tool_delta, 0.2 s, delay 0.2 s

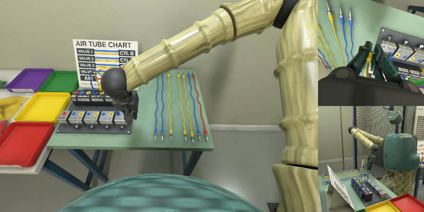R -114 492 389, 3 95 30, -100 1 7, 13. Camera 1453, 0 76 65, 100 0 0

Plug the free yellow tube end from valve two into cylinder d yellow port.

R492522502507480520487
